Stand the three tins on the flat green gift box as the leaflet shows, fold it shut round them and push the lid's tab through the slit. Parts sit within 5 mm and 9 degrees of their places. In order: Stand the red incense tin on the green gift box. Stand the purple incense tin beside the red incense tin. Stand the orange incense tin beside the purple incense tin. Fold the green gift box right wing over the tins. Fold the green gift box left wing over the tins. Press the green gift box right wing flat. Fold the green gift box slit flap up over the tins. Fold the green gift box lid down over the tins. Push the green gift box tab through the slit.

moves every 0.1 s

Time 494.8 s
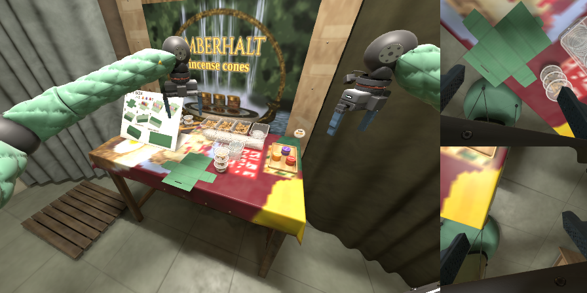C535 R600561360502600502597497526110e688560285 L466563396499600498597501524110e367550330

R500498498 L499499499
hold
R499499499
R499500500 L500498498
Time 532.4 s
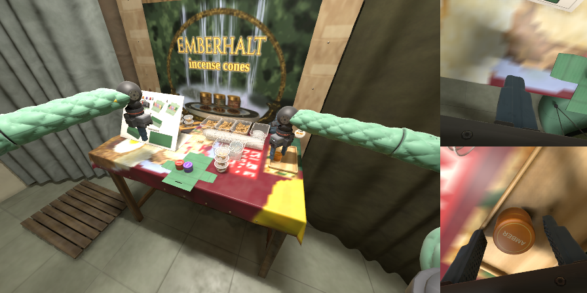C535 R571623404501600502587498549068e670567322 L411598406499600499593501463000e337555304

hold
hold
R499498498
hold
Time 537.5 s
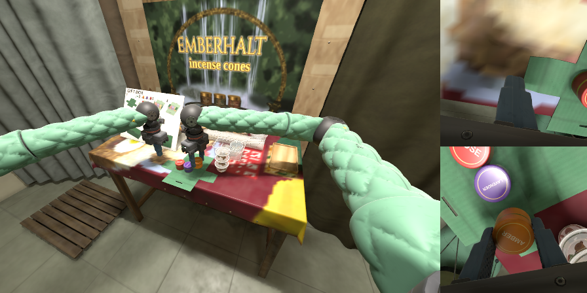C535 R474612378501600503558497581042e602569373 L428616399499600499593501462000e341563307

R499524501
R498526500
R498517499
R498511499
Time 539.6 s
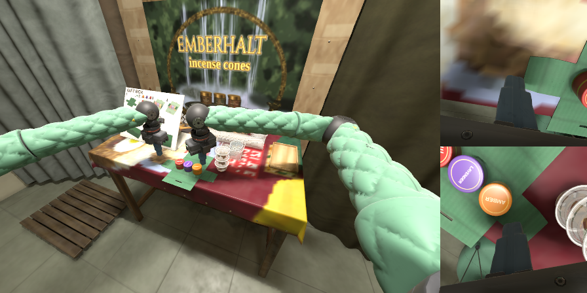C535 R482609375501600509585494552000e608568370 L428615399499600499593500462000e341563307

R525498485505531502500
R525499484505531502500
R525500485505531501500
R522503486505532501500
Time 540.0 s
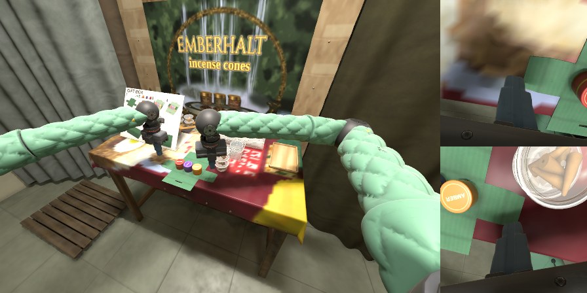C535 R492609370505599516600494508000e617569367 L427615399499600499593501462000e341563307

R519507488505532501500
R514512492505531501500e506509496
R509516496505528501500e501510498
R505511497503518501500
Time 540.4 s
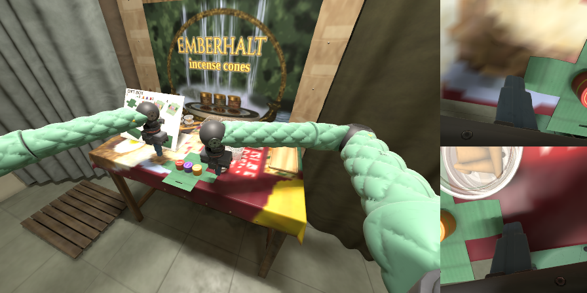C535 R498616368510598520594497466000e620572365 L427616399499600499593501462000e341563307

R502504498501507500500
hold
hold
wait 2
R499499499
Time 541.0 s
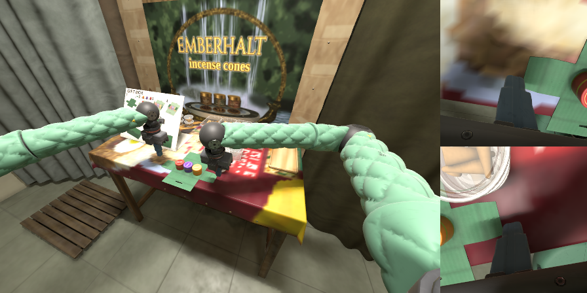C535 R498616368511597520593497463000e620573364 L427616399499600499593501462000e341563307

hold
hold
hold
R499506500 L510502492
R499515501 L521507484
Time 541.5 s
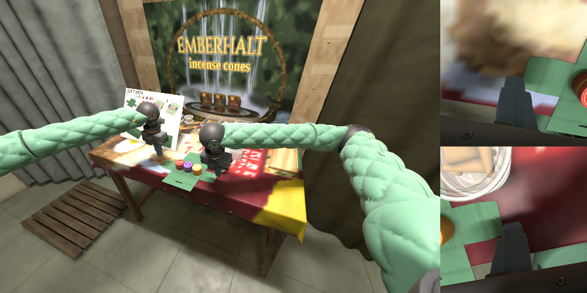C535 R498616368511597520593497463000e620574365 L428616399499600499593501462000e341563307

R499520501 L527514483
R498520500 L526517488
R498517500 L521518491
R498512500 L514516493
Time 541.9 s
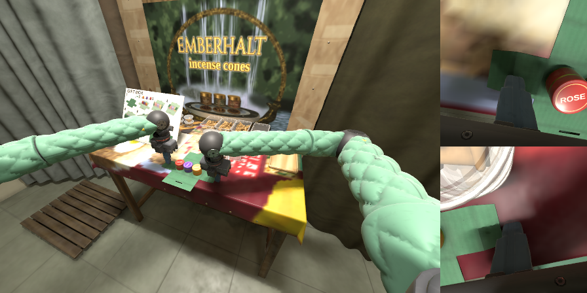C535 R497626369511597519593497463000e619579364 L439624393499600499593501462000e344567310

R495506500 L507510495
R492500501 L503506498
R492495502
R496491501e498497502
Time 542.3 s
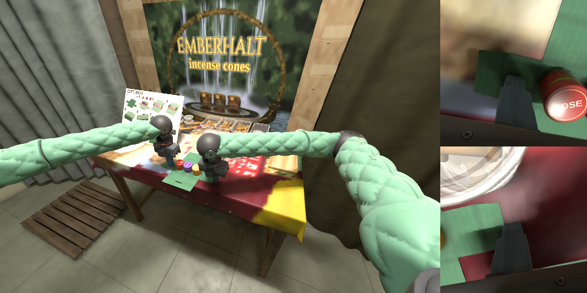C535 R495626370512597519593496464000e617579365 L441627392499600499593501462000e345569311

R502495499e503498499
R505503497e506502497
R502506498
R496503500
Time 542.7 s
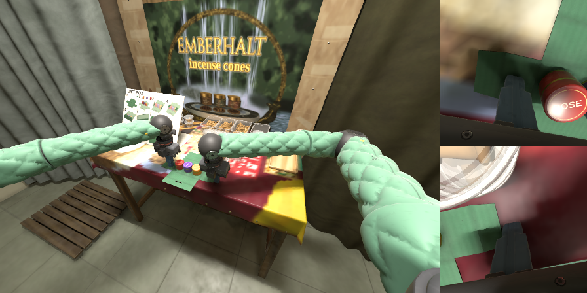C535 R496627369511597520593497463000e618579365 L441627392499600499593501462000e345569311

R494497501
R495492501500500500500
R496488500499500497500e489489507
R495486501498500495500e484482510
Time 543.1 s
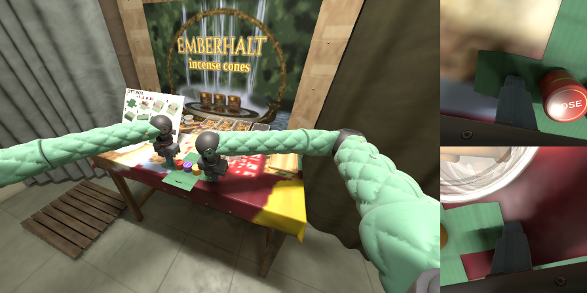C535 R495625370513597518593494463000e615577366 L441627392499600499593501462000e345569311

R492489502e486482509
R490492503500500500500e490487506
R489494504501500503500e494495503 L501501498
R489497504502500505500e497501501
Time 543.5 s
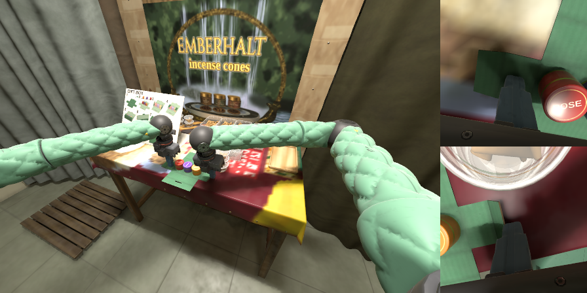C535 R492622371515597517593492463000e612571369 L441627392499600499593501462000e345569311

R492501502502500504500
R496503501502500503500
R499506500
R500508499
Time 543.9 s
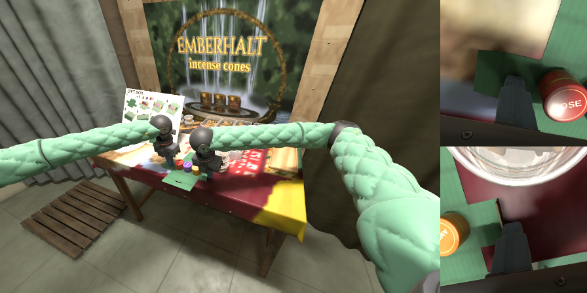C535 R490623372511597520593497463000e612572369 L441627392499600499593501462000e345569311

R499501500
R497492500
R494486501
R491484503501500500500
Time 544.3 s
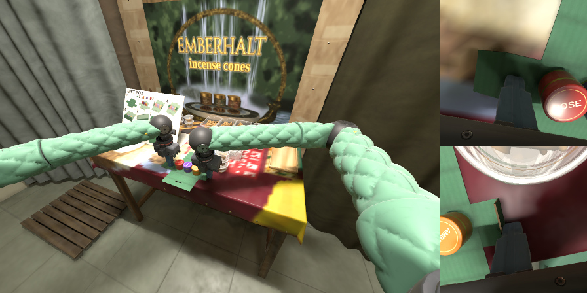C535 R488622372511597520593497463000e611571369 L441627392499600499593501462000e345569311

R488485504506500498500
R486488505512500495500e472487511
R485491504516500493500e466476513
R484493504518500493500e463466513 Le502503502
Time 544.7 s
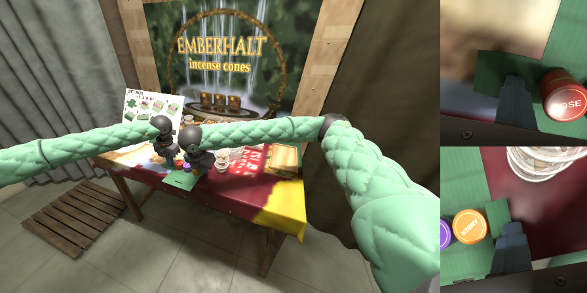C535 R483617374517593533593497463000e601565373 L441628392499600499593501462000e345569311

R486496504518500493500e461463511
R489498503516500493500e465464509
R493499501510500496500e476473505
R498502500e488485501
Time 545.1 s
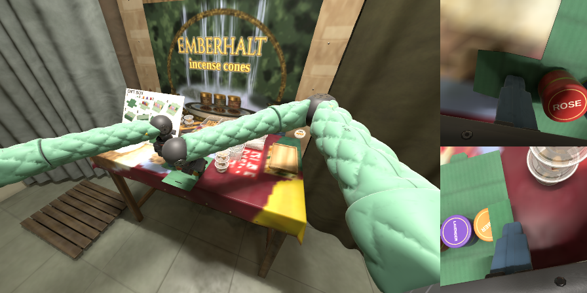C535 R478616376525581553592497462000e587549377 L441628392499600499593501462000e345569311

R501503499
R501502499500499500500
hold
hold
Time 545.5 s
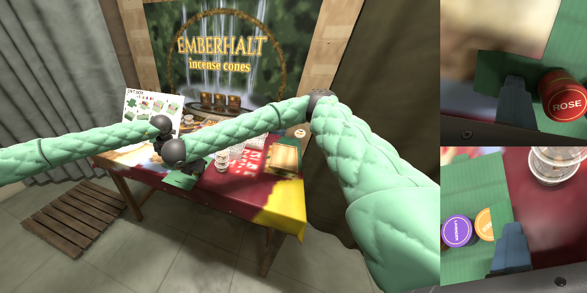C535 R478615376525581554593497463000e586546377 L441627392499600499593501462000e345568311

R501502499499500500500
L498500501
L488495507
L477491514
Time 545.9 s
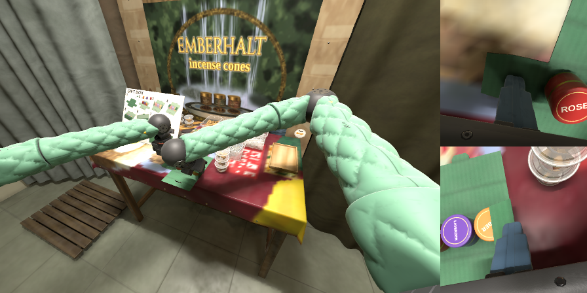C535 R478615376525581554593496462000e586546377 L439626393499600499593501462000e344568310

L470492515
L470498512
L480505507
L496508502
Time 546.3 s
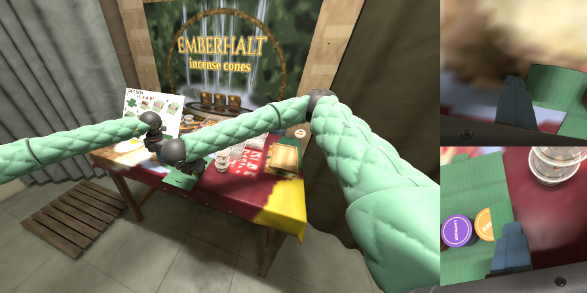C535 R478615376525581554593496462000e586546377 L428627399499600499593500462000e342568307

L505505499
L508499497
L508493497
L504490498
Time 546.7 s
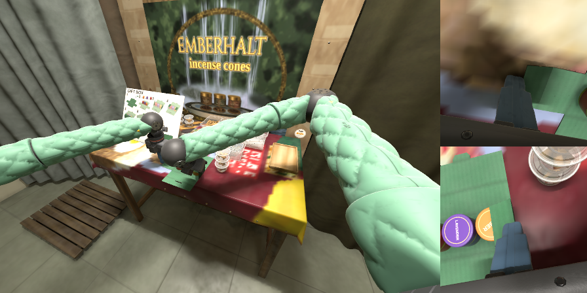C535 R478615376525581554593496462000e586546377 L430626398499600499593501462000e342568308

L499495500
L496503501
L499506500
L504503498
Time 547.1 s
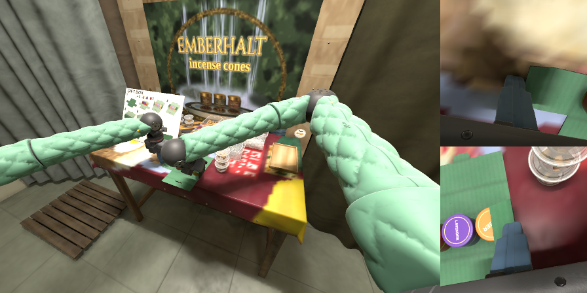C535 R478615376525581554593496463000e586546377 L429627398499600499593501462000e342568307

L506496498
L506491498500500501500
L505487498502500504500
L506487497503500506500
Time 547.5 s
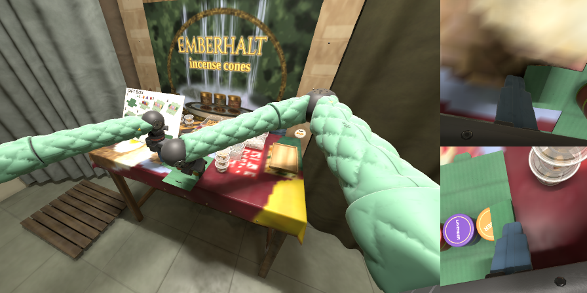C535 R478615376525581554593496462000e586546377 L430624398495600501592505462000e343567308

L509490496
L511494495499500500500
L511495495498500497500
L510496495498500496500
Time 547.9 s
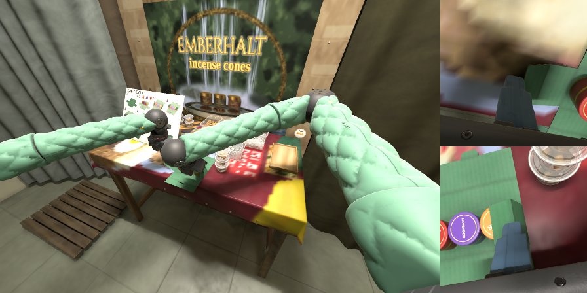C535 R478616376525581553593496463000e586546377 L434622396495600500592504462000e344565310

L507499496499500496500
L505502497499500497500
L503507499
L502507500
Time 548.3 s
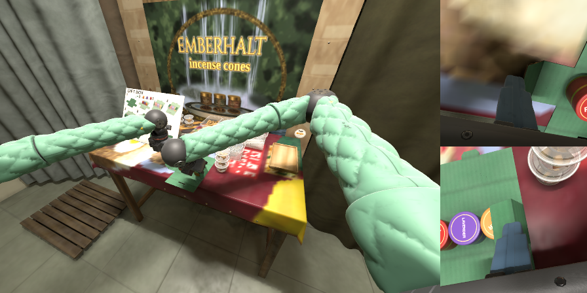C535 R478616376525581553593496462000e586546377 L435624396498600499593501462000e344567310

L504501499
L506493497
L509488496
L511486495
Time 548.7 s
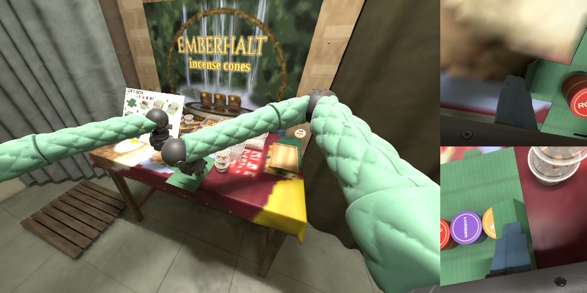C535 R478616376525581553593496462000e586546377 L437621395498600499593501462000e344566310

L513486494
L511489495
L499494500
L486498506500500499500
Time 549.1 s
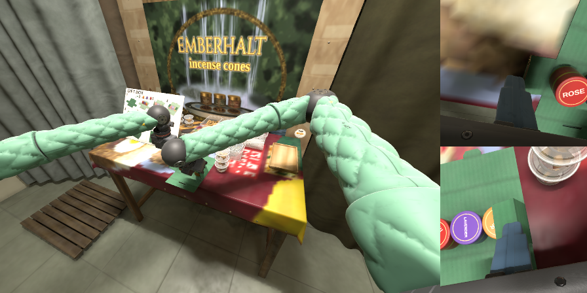C535 R478616376525581553593496463000e586546377 L438618394499600499593501462000e345565311

L479500508499500498500
L481497506499500497500
L489488504499500497500
L500481501499500497540
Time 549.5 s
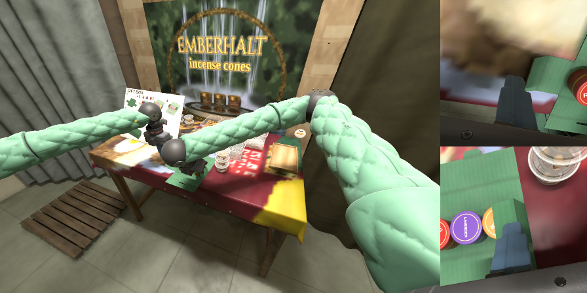C535 R478616376525581553593496463000e587546377 L432616397502600498593497462000e342565308

L511482498497500495540e506496507
L517488496495501493540e508502508
L521493495493501493540
L523497494492500493540
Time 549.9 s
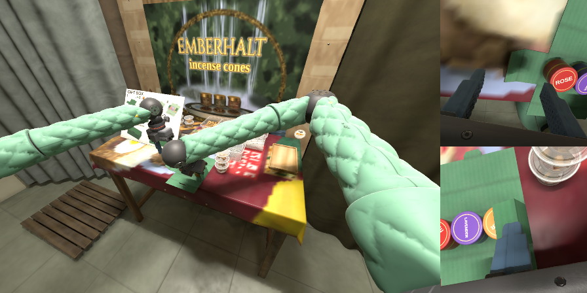C535 R478617376525581553593496463000e586547377 L439612396512599489591485462077e344565310

L522501494492501494540
L519501495493501495524
L510500497
hold
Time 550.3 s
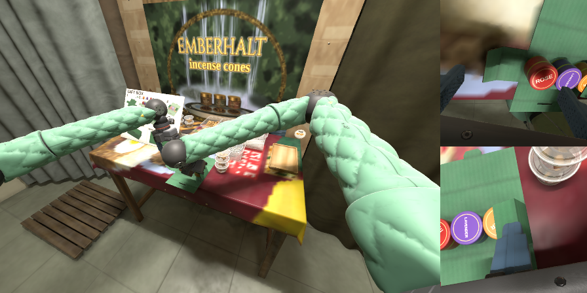C535 R478617376525581553593496462000e586547377 L445613394518597482590477463110e348568313

L501498499
hold
R500498499 L499500500501500501500
R498490498500501500500e496488500 L489503503504501503500
R494482496500502500540e487473499 L479507505507501506500
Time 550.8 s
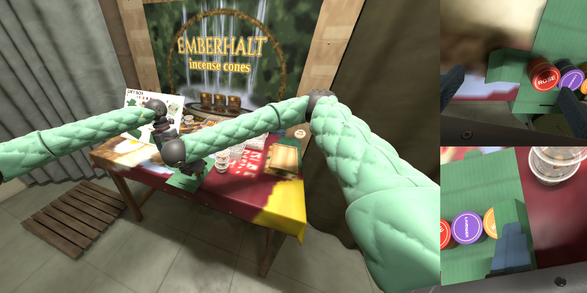C535 R478615375525581553592496462000e585544377 L443613395516597484590479462110e347568312

R487485490500502500540e481478501 L476510506509500507500
R482495485500501500540e473482502 L481512506509499507500
R480512489499500500540e467489502 L490508504506499505500
R480523497500500500540e471503504 L497502501
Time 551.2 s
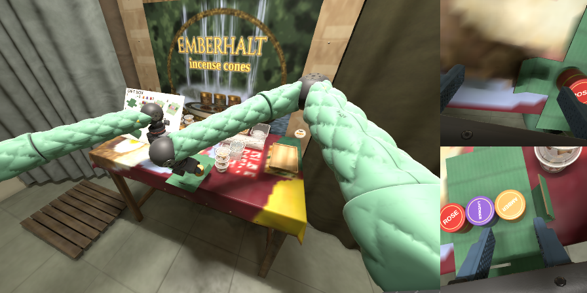C535 R471613372526581553592496461055e575534377 L436617397507600495592492461110e344567309

R483528502500500500536e477517505
R488525504e484519504
R495519503
R499512501
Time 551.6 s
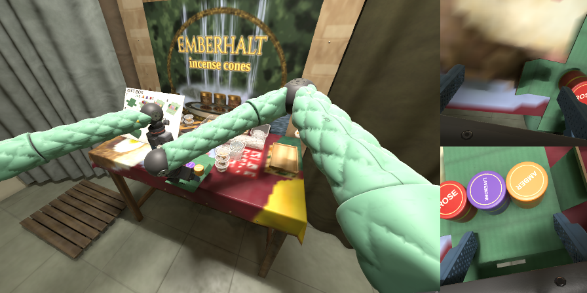C535 R465624373526581553592496460091e567539378 L435617397507600495592492461110e344566309

R502507500
R502506500
hold
hold
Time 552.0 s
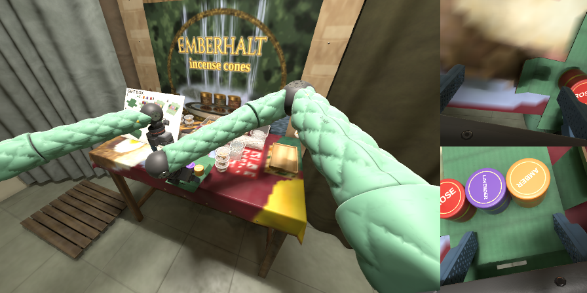C535 R465625374526580553592496460090e567540379 L435617398507600495592492461110e344567310

hold
L501500499
L502505499501500502500e503501503
L502510499502500503500
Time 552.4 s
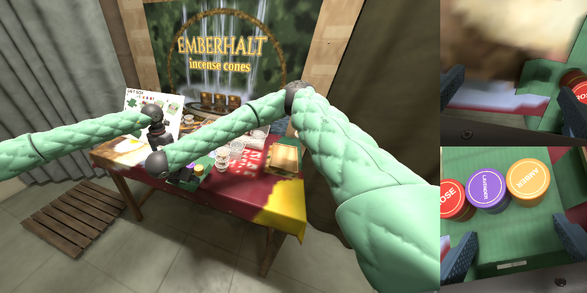C535 R465625374526580553592496460090e567540379 L435619398506600496592493461110e344567310

L502511499
L503511499
L505507498
L506501497
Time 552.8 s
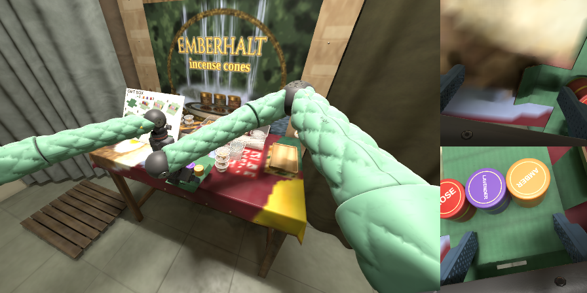C535 R465625374526580553592496460090e567540379 L436624397504600497592495461110e344568310

L506498496
L506497497
L503494499498501498500
L499490501496501495500
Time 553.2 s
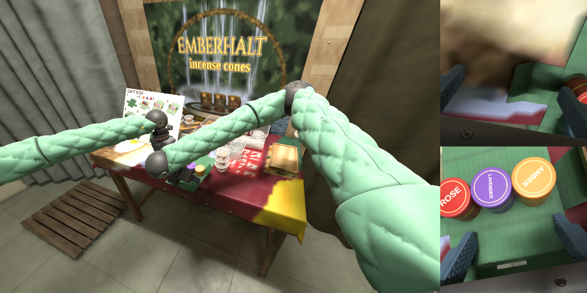C535 R465625374526580553592496460090e567540379 L438623396505600496592494461110e345568311

L499489500493500492500
L505490498490500489500
L524493494490501487500
L540496491491501487500
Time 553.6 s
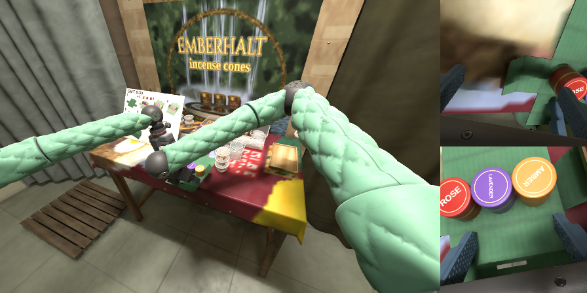C535 R465625374526580553592496460090e567540379 L441620396520597484589475462110e346571311

L536498491495501492500
L521498493498500496500
L512495494
L511493494
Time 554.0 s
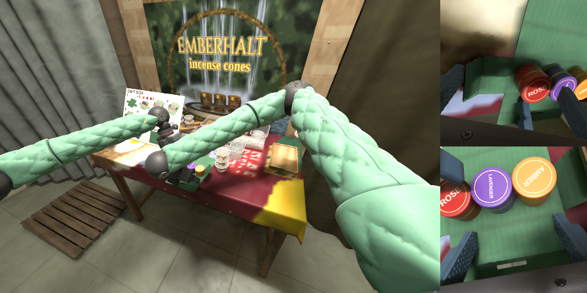C535 R465625374526580553592496460090e567540379 L452619393527594479587466463110e349575314

L511496495e505498505
L509501496e505499505
L506505497e504504503
L504506498e505509503
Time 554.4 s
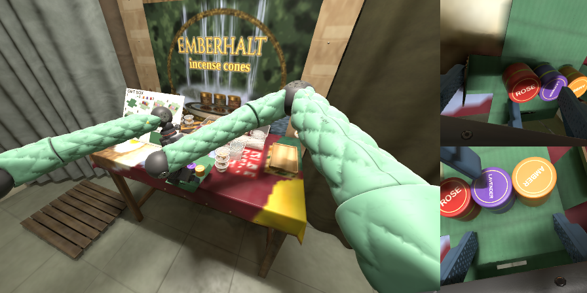C535 R465625374526580553592496460090e567540379 L455619391527594479587467463110e350573315

L503500498499500501500
L504493497499501503500
L508487496498502505500
L511486495496502506500
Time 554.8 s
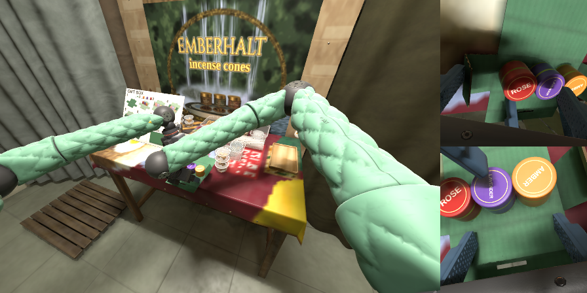C535 R465625374526580553592496460090e567540379 L457618390523595478587470462110e352572317

L514487494494502507500
L515489494494502508500
L514490495493503507500
L510490496493503506500
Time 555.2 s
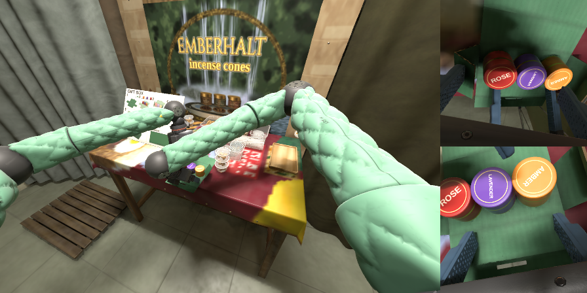C535 R465625374526580553592496460090e567540379 L462613388512594469589476462110e359567324

L507492497492503505500
L505495497492502504500
L503497498495501502500
hold
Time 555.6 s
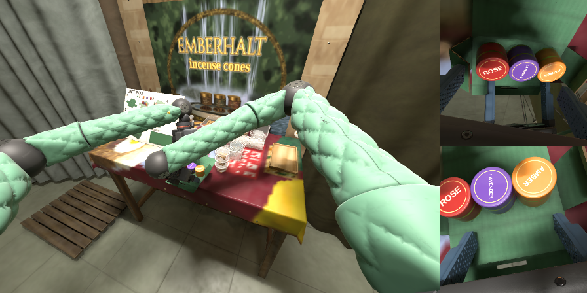C535 R465625373526580553592496460090e567540379 L464611387506591459589477462110e364566328

hold
hold
L493501503500501500500
L485505507
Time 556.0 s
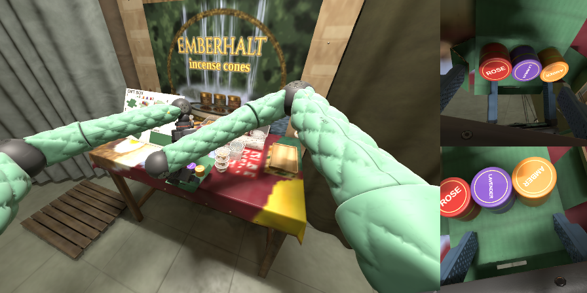C535 R465625373526580553592496460090e567540379 L463611388506591459589477461110e364566328

L482508508
L483509507
L488508505
L494506502
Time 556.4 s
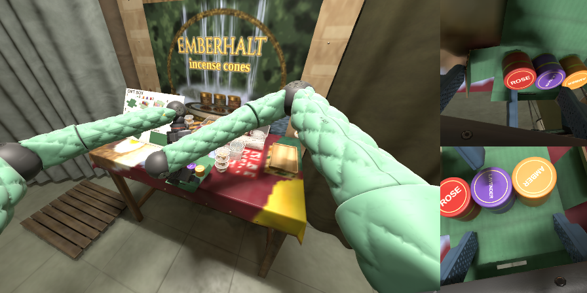C535 R465625373526580553592496460090e567540379 L456615391506591459589477461110e362567326

L501503499
L507499497
L510495495499500500500e508499506
L511492494498501501500
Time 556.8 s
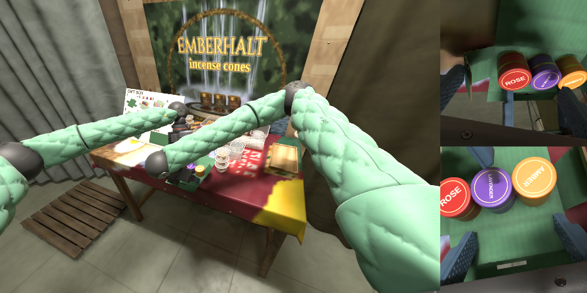C535 R465625373526580553592496460090e567540379 L458615390505591458589477461110e363567326

L512492493497501503500
L513494493495501504500e516487512
L514496494494502505500e521481515
L513496494493502506500e521484514
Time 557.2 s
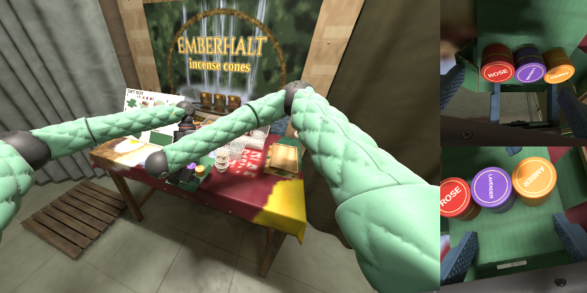C535 R465626373526581553592496460090e567541379 L463614388498587451589480460110e368562330

L511499495493502507500e523484515
Re503508501 L510501496493502507500e524483514
L507498498e519487511
Re502507501
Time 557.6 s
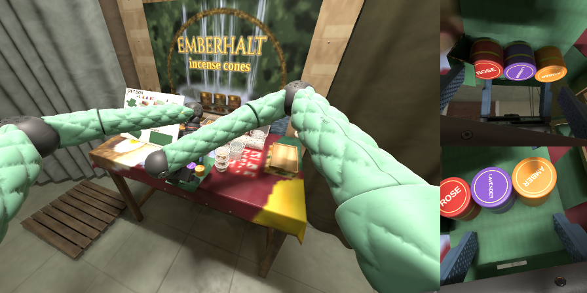C535 R465624373526580553592496460090e566540379 L466612386491583445590484460110e375552335

L500499499500500500500
hold
hold
hold
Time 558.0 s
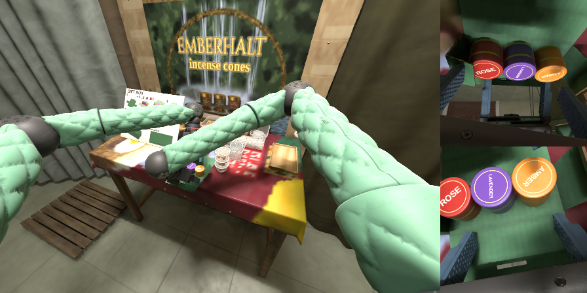C535 R465625373526580553592496460090e567541379 L466613386491583445590484460110e376552335

L494497502501500498500
L488496504503499497500
L483499506503499495500
L482503506503499494500
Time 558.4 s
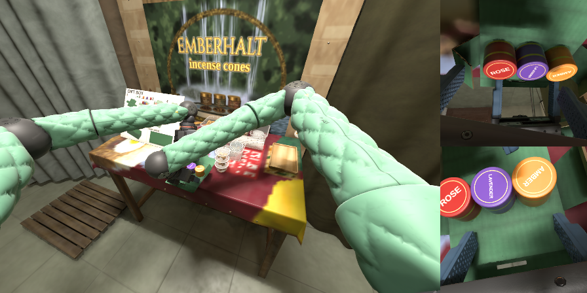C535 R465625373526580553592496460090e567541379 L461613389495585448590480460110e372553333

L482505507502499493500
L483507507501499492500
L489510505502498492500
L494512502502498494500
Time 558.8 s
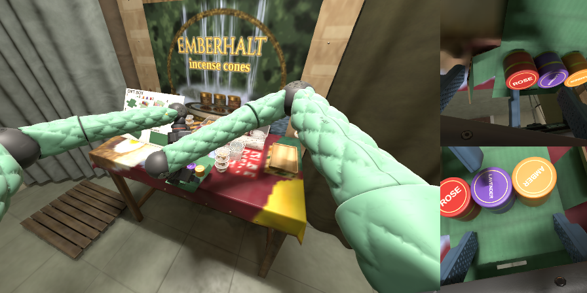C535 R465625373526580553592496460090e567541379 L455617391506586450588472461110e365558328

L502507498501499496500
L510501495501500499500
L514494494500500502500
L515491493500501505500
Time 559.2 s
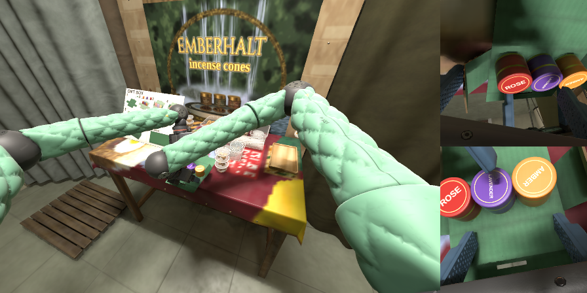C535 R465625373526580553592496460090e567541379 L459617390506587450588472462110e364559328

L516492493499501507500
L516494493499501508500
L515497494498501507500
L513498495496502507500
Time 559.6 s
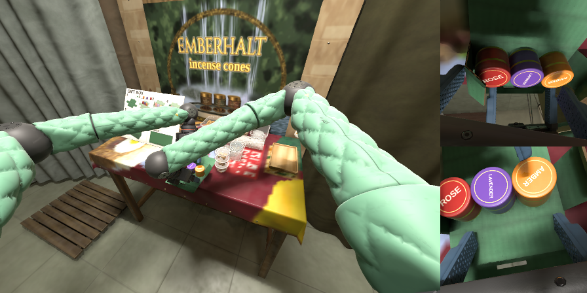C535 R465625373526580553592496460090e567541379 L465615387496586449590480460110e371556332

L508497497496501505500
L504495498498501503500
L500492499498501502500e508492504
L500491499497501503500e513486507
